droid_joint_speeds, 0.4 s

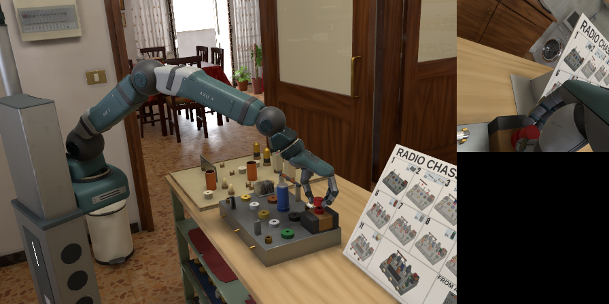R joints 67 47 68 28 0, 357 -662 945, 0 0 -100, 39 -92 0, 16, tips 15 30 124, 21 60 125, 3 63 125. Torso joints 582. Base. Camera -462 -1239 1422, 64 70 -32, 72 -69 -8

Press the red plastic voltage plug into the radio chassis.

[0.00, -0.01, 0.00, 0.01, 0.00, 0.98, 0.000, 0.000, 0.000, 0.000, 0.000, 0.000, 0.000, 0.000, 0.000, 0.000, 0.000, 0.000, 0.000]
